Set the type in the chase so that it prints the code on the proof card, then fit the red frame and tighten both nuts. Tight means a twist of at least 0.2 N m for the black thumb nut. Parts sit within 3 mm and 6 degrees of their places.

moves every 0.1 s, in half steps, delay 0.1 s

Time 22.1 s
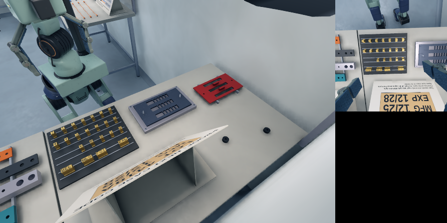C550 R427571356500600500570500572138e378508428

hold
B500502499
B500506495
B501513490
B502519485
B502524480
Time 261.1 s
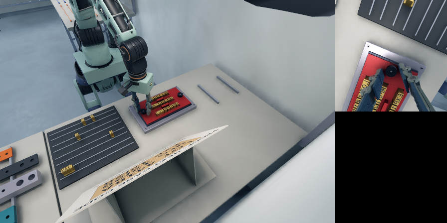C550 R472643376500600500405500532039e425516424

R500500500500502500461
hold
hold
hold
hold
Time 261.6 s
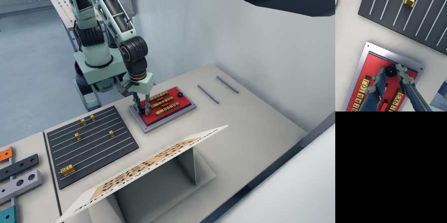C550 R472643376500600500405500532025e425516424

hold
R500500500500522500500
R500500500500562500500
R500500500500592500500
R500500500500600500500
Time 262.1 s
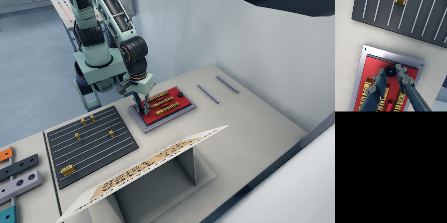C550 R472643376500600500414500552024e426516425

R500500500500602500500
R500500500500602500500
R498500500500602500500
R498500500500602500500
R498500502500600500500
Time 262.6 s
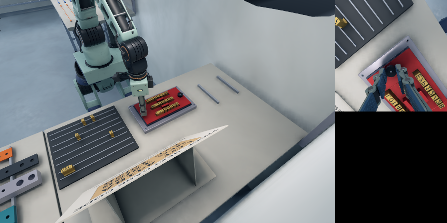C550 R472643376500600500493500600024e430516427

R498502502500602500500
R498502502500602500500
R498502502500602500500
R498502502500600500500
R498502502500602500500
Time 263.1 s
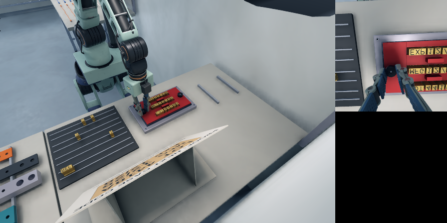C550 R472643376500600500577500564024e433516430

R498502502500602500500
R498502504500602500500
R500502504500602500500
R500502502500600498500
R500502502500602498500
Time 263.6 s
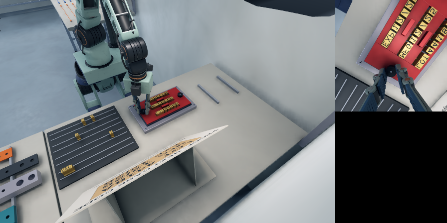C550 R472643376500600500597500474024e437516433

R500502502500604500500
R500502502500604500500
R500502502500604500500
R500502502500602500500
R500502502500602498500
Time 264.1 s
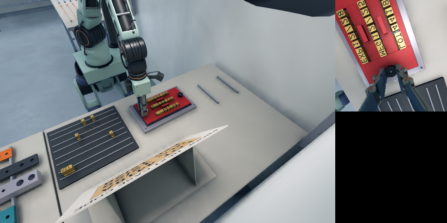C550 R472643376500600500534500406024e441517436

R500502502500580498500
R500502500500540500500
hold
hold
R500502500500502500516
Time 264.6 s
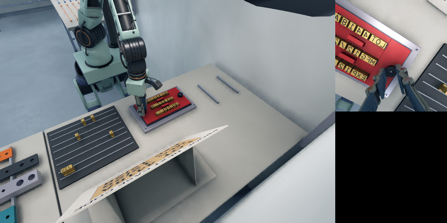C550 R472643376500600500481500402024e443518438

hold
hold
hold
R500494500
R500472500
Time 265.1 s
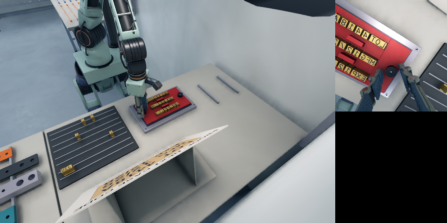C550 R472643376500600500480500402040e443518438

R500446500
R498424506
R493416512500500500540
R480416531500500500540
R469424546500500502540
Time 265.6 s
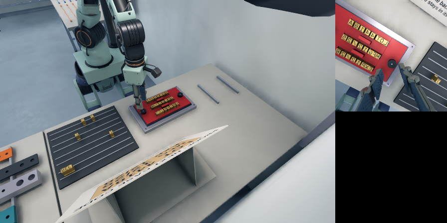C550 R472628378501600499480500402042e434513443

R467438552502500502540
R471452546502500500540
R478466535502500500540
R484476525502500502540
R493488512500500502533
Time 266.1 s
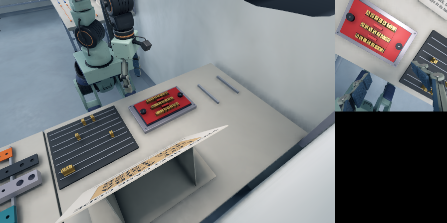C550 R464612390501600499479500402105e411508451

hold
hold
hold
hold
hold
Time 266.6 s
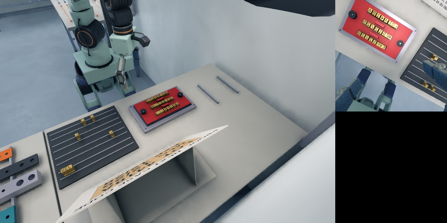C550 R463611391500600499479499402138e408508452

hold
hold
hold
hold
hold
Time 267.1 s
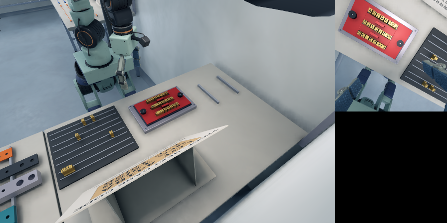C550 R463611391500600499479499402138e408508452

hold
hold
hold
hold
hold
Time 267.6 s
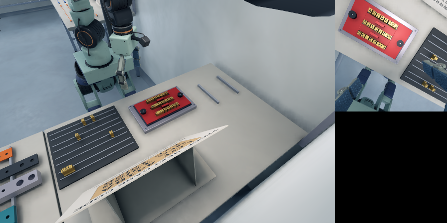C550 R463611391500600499479499402138e408508452

done
